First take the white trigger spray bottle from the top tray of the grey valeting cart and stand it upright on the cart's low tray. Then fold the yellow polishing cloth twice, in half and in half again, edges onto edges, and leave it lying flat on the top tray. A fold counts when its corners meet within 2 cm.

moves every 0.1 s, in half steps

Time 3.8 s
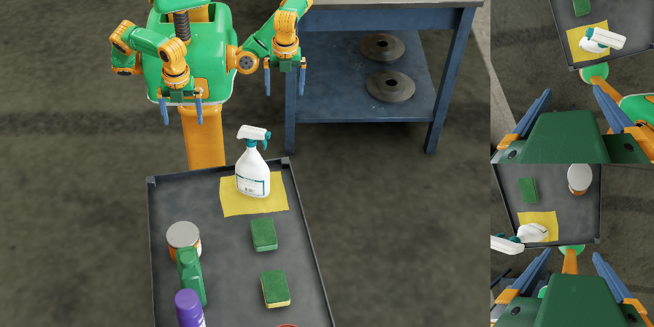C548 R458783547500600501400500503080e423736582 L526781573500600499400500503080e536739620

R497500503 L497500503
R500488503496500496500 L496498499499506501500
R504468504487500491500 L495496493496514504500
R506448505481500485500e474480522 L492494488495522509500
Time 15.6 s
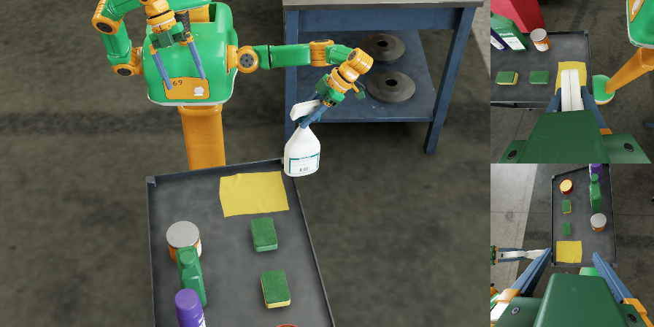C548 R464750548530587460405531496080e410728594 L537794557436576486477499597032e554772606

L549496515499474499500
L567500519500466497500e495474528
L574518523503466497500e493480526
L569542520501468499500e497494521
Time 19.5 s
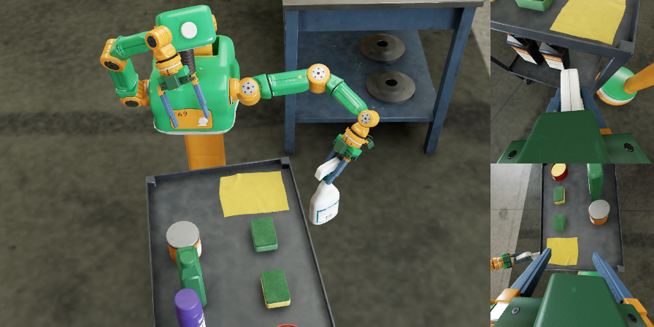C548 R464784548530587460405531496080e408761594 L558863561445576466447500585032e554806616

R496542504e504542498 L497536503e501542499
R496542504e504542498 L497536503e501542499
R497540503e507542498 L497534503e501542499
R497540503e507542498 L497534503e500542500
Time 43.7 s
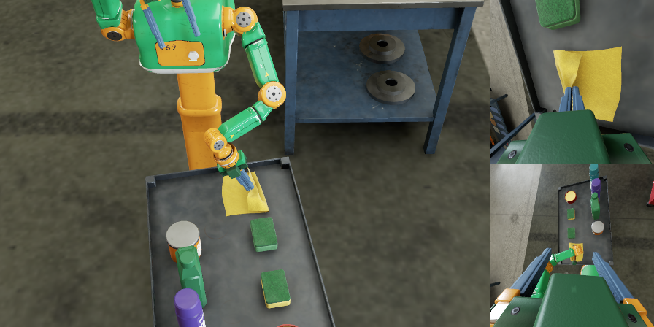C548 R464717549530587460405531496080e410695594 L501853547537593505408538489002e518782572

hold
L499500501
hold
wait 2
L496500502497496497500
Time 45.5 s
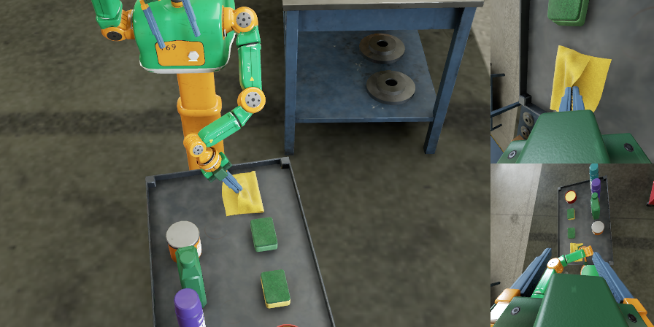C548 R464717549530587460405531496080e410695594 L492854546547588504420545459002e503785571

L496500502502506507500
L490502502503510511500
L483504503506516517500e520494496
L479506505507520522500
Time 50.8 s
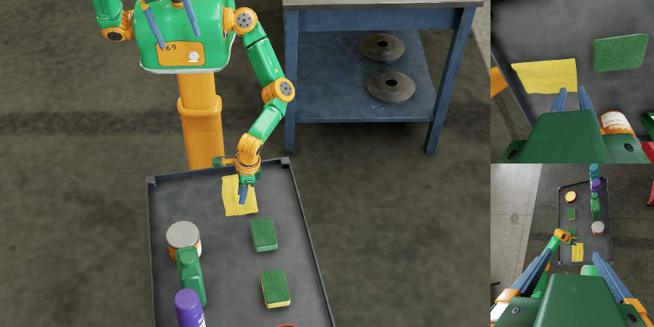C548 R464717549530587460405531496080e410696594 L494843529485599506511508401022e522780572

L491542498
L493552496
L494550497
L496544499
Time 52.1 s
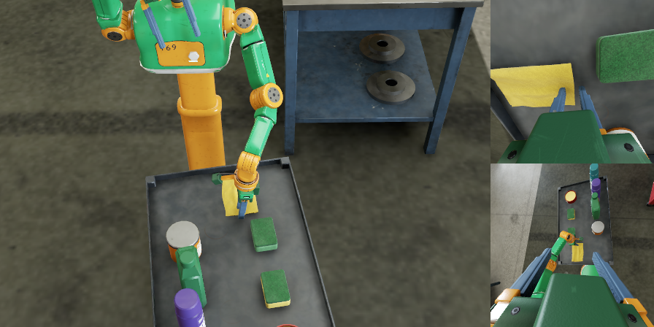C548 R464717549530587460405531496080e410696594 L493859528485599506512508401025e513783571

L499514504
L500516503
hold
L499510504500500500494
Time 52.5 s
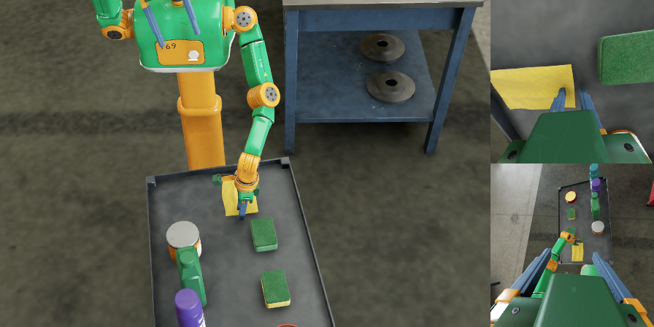C548 R464717550530587460405531496080e410696594 L493860528486599505512507401025e512783570

L497508506
L499506510503500500492
L498506514
L498504514501500501494
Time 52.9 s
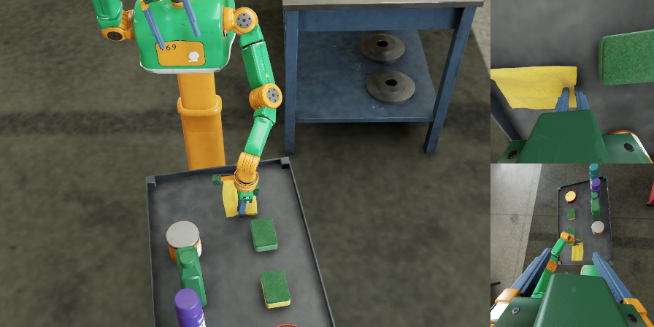C548 R464718548530587460405531496080e410696594 L493860529486599506512507401012e513784572

L498504514
L499504513
L499504513
hold
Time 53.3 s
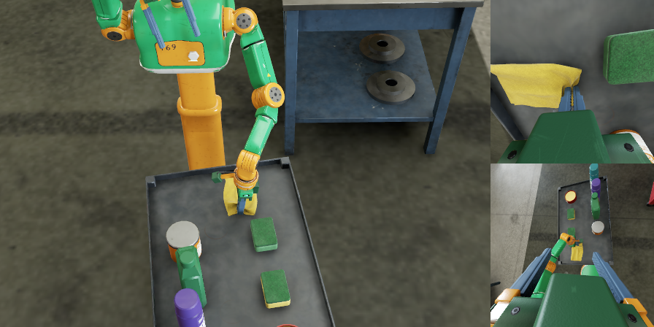C548 R464717549530587460405531496080e410696594 L492860530485599506512507401004e515785573

L499506507
hold
hold
hold
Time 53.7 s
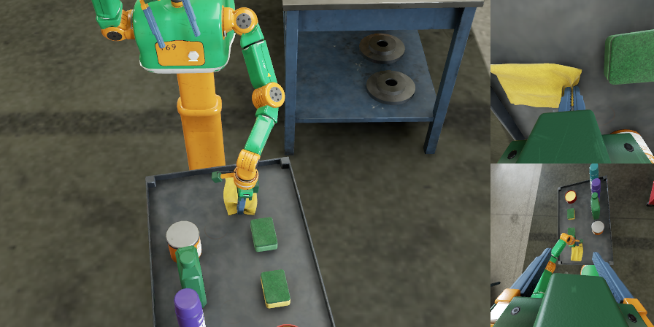C548 R464717549530587460405531496080e410696594 L492860531485599506512507401004e515785573

L499496507493500499500
L499486510483500498500
L498476514473500497495
L497470521467502497500
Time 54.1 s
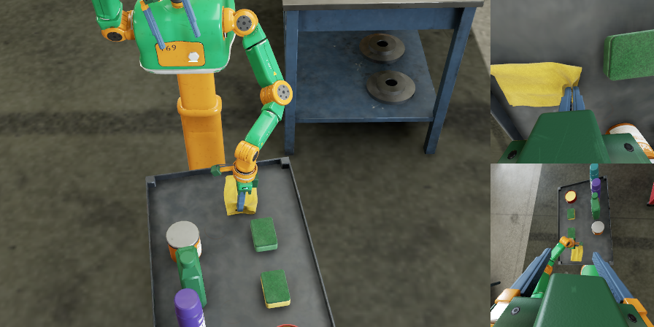C548 R464718548530587460405531496080e410696594 L492858531487599497512499401002e523787580

L495470528465502497500
L493474534466500498500
L489478541467500497500
L489482547467500497500
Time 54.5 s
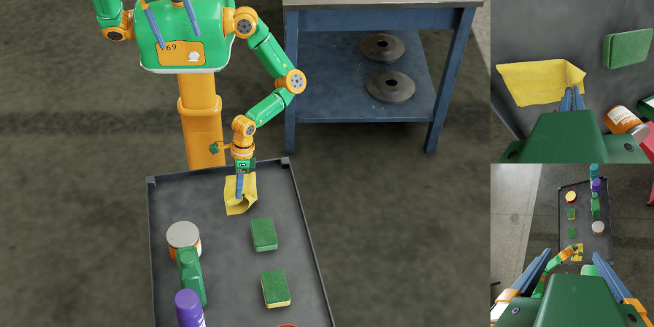C548 R464717549530587460405531496080e410696594 L492852539490594469510470405002e533788594

L490486546472500498500
L493490540477500498500e506504558
L495494523487498499500e499506537
L498498509
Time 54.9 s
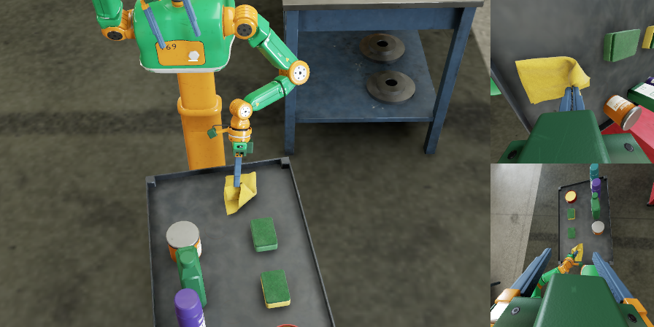C548 R464717549530587460405531496080e410695594 L491850546491588454510454412002e535789605

hold
hold
hold
hold
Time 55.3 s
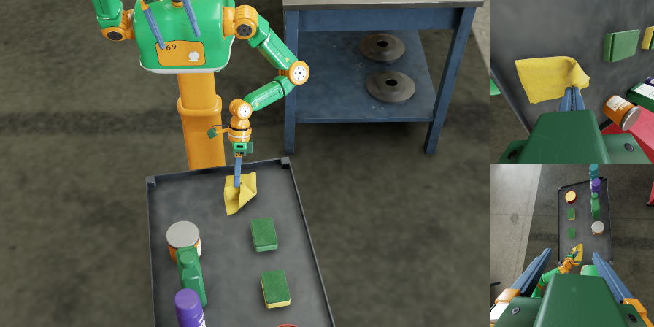C548 R464718548530587460405531496080e410695594 L491850546491588454510455411002e535789605

L500502492506502500500
L503508476516502501500
L507510463524502500500
L507512457528502502500
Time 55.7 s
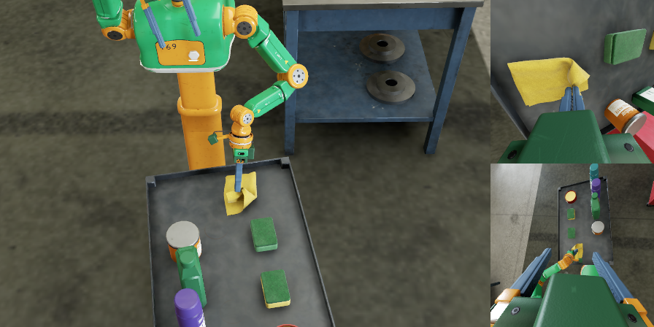C548 R464717549530587460405531496080e410695594 L492851542490593464510465407002e533789598

L506514462531504502500
L506516470531506502500
L506518476528506502500
L505520483528504502500
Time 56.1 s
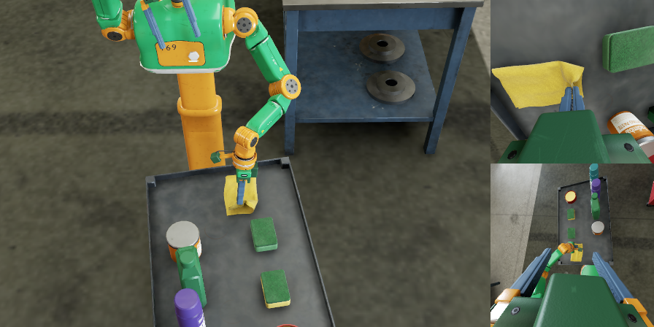C548 R464717548530587460405531496080e410695594 L493855534487598487507488401002e526788585

L502518489524502500500
L501514493516502501512
L501508499507502498500
L500502503501500499500
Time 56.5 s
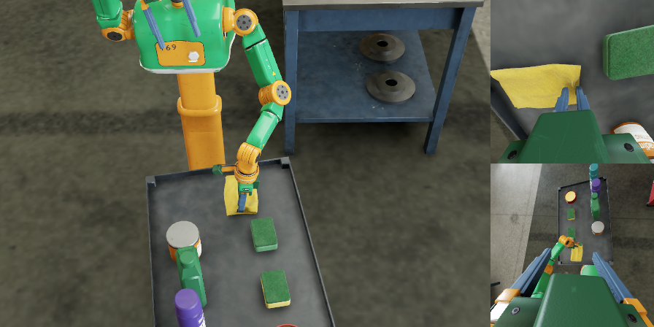C548 R464717549530587460405531496080e410695594 L493858532486599501505502400014e520786577

L500500503
L500498503499500499508
L499494504
L499488507500500500500
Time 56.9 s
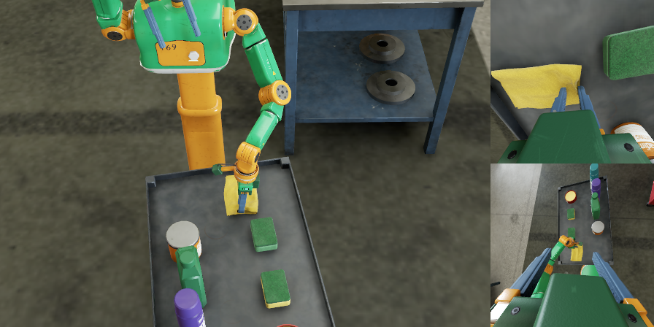C548 R464717549530587460405531496080e410695594 L493858532487599501505501400022e520786578

L499474501501500501500
L500464494504500501506
L501464487508500500500
L501472484511500500500
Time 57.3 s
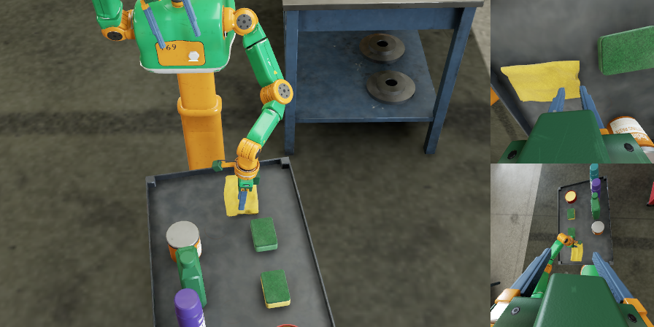C548 R464717549530587460405531496080e410695594 L493851531486599504505505400028e520784575

L500484489508500500500
hold
L499498501500500500500
hold
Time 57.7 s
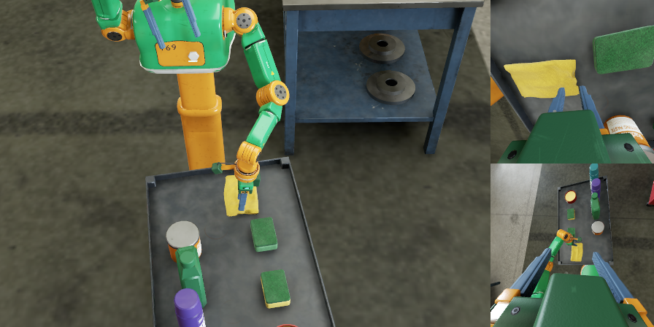C548 R464717549530587460405531496080e410695594 L493849529486599508505509401028e518782572

hold
L499520504
L499538501
L499540501
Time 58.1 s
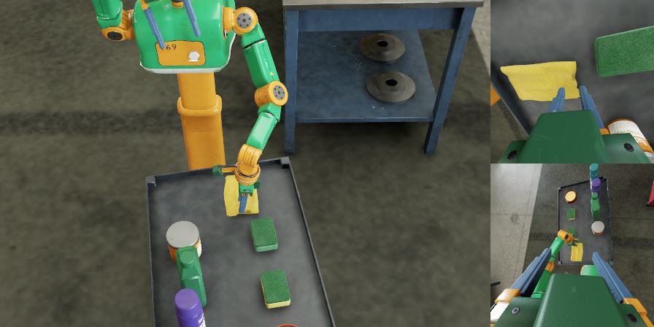C548 R464717549530587460405531496080e410695594 L494854529486599508505509401028e516783572

L499532501
L497520503
hold
hold
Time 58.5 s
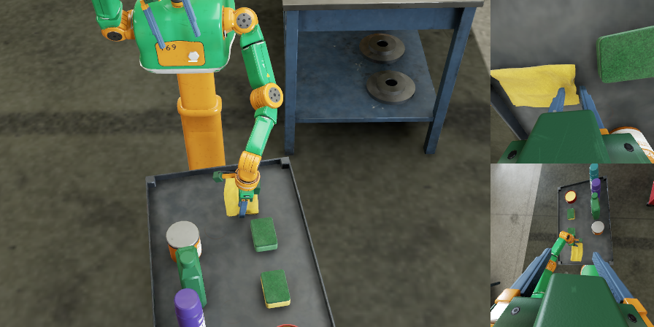C548 R464717549530587460405531496080e410695594 L493858529486599508505509401028e514784572

hold
hold
L499504499
L500512497
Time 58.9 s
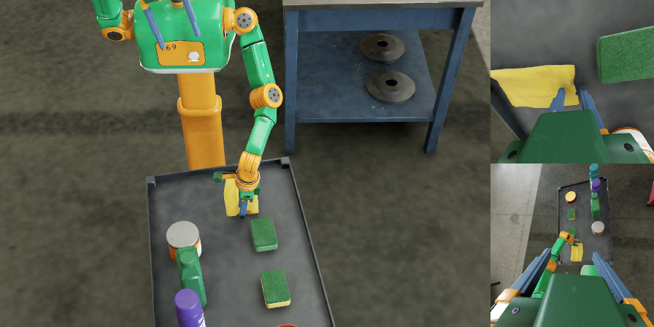C548 R464717549530587460405531496080e410695594 L493859529486599508505509401028e513784571

L500516497
L499514499
L499514501
L499510501500498500494
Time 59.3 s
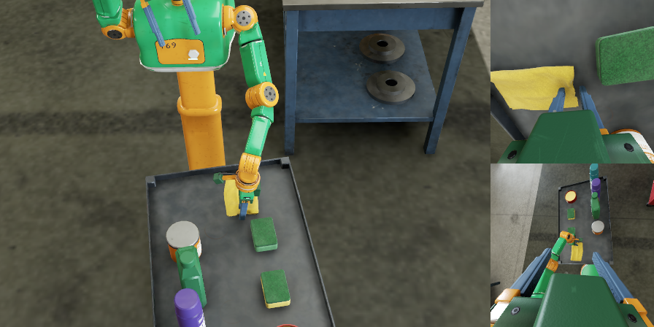C548 R464717550530587460405531496080e410695594 L494860529486599506505507400028e511783570

L499506504
L499506507503500500487
L498506511
L498504514501500501481
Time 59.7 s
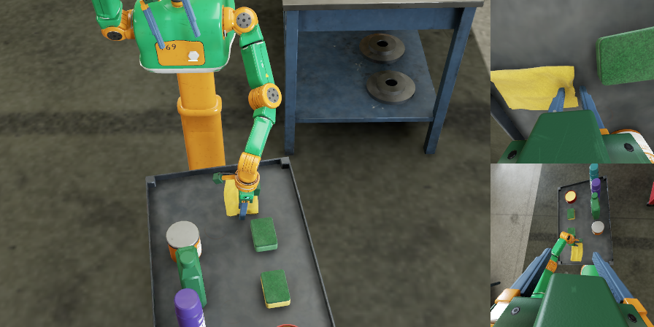C548 R464718548530587460405531496080e410695594 L493860529486599506506507400018e513784572

L498504517
L499504518503500500495
L498504517
L498504511501500501500
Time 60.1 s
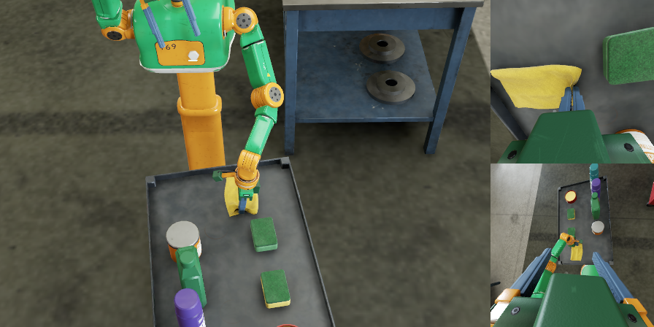C548 R464717549530587460405531496080e410695594 L493860531486599507506508400002e515785573

hold
L500504506
hold
hold
L499498507494500500500
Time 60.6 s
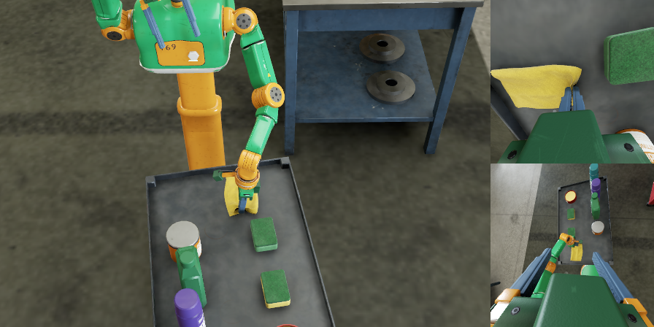C548 R464717549530587460405531496080e410695594 L493860531486599507506508401002e515785574

L499492507487500499500
L499482510482500499500
L498476511479500499500
L498478511482500499500
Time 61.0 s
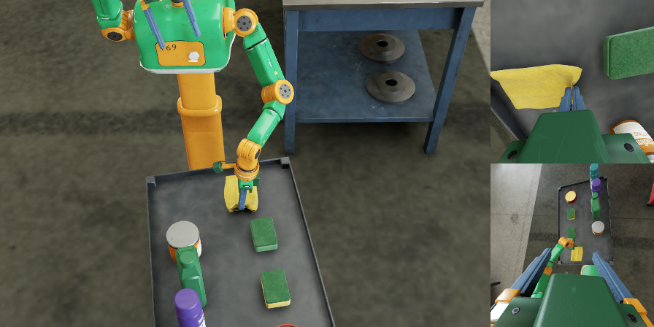C548 R464717549530587460405531496080e410695594 L493857533487599495506495400002e523788581

L496484513487500499500
L498490509493500499500
L497496503497500500500
hold
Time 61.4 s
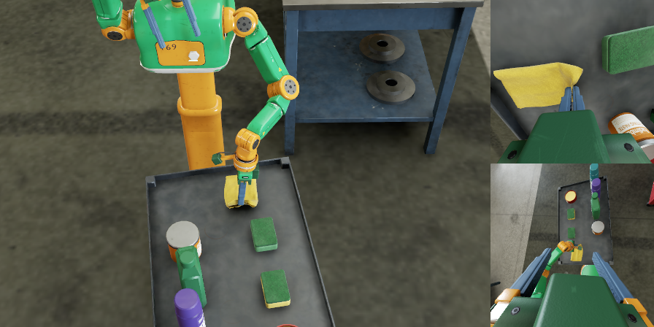C548 R464717549530587460405531496080e410695594 L493855534487598488506488401002e526788585

hold
L498496509494500500500
L498492517484500499500
L497486524477500498500
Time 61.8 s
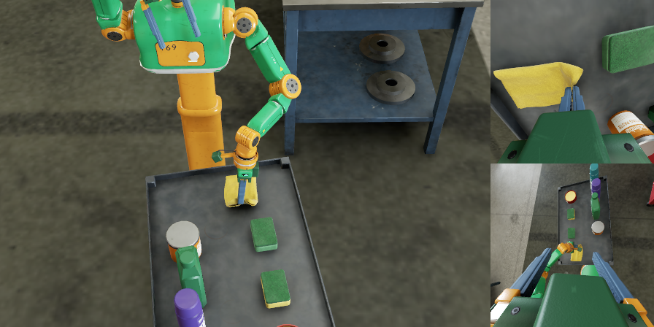C548 R464717548530587460405531496080e410695594 L493854535487598483506483402002e528788588

L497484533472500498500
L496486540469500498500
L493488546470500500500
L493490540476500500500
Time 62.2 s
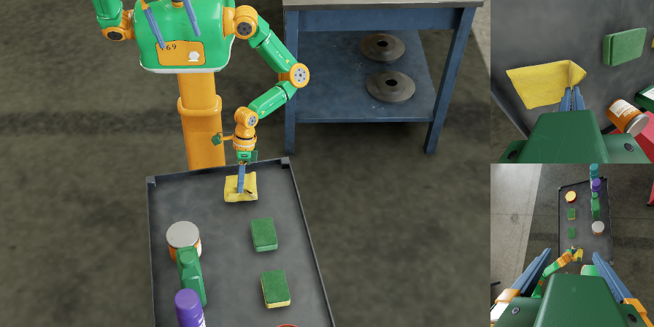C548 R464717549530587460405531496080e410695594 L493851543488592462505462408002e535788601

L494492533482500499500
L496496519490500499500
hold
hold
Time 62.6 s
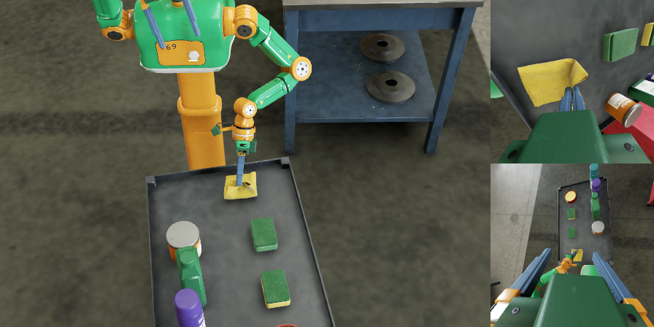C548 R464717549530587460405531496080e410695594 L493850547489588454505454411002e537788607

L497500503
hold
L497500506499502499500
L499500513498508496500
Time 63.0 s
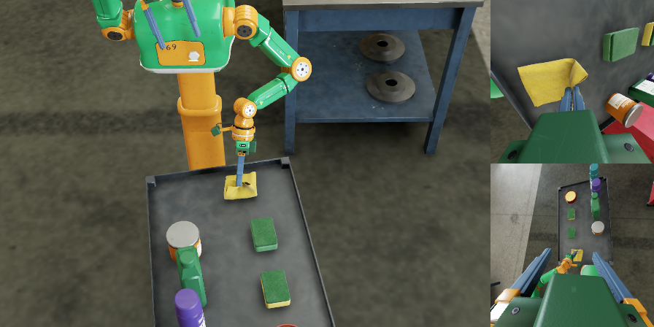C548 R464717549530587460405531496080e410695594 L492850548489588454504454411002e537788607

L498500523497512492500e510492504
L497500533495516487500
L496504540497516489500
L496512545
